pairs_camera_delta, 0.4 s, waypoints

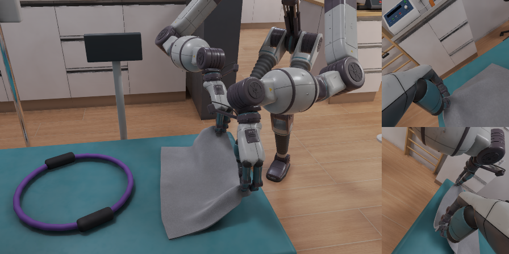R 109 2 1200, -2 86 50, 17 50 -85, 0, tips 22 43 154, 33 62 155, 6 60 154. L 153 158 924, 0 88 48, -18 -47 86, 0, tips 23 -49 152, 29 -70 155, 6 -67 154. Camera 688, 1 -87 -49

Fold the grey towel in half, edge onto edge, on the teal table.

R: position x=-6 y=-78 z=-47 rotation rx=+5.1 ry=-0.4 rz=+0.9 thumb thumb_x=+1 thumb_y=+23 thumb_z=-9 index index_x=-4 index_y=-15 index_z=-6 middle middle_x=+1 middle_y=-7 middle_z=-4 | L: position x=+2 y=-80 z=-46 rotation rx=-4.8 ry=+0.3 rz=-0.6 thumb thumb_x=+1 thumb_y=-16 thumb_z=-6 index index_x=+0 index_y=+15 index_z=-6 middle middle_x=+0 middle_y=+5 middle_z=-2
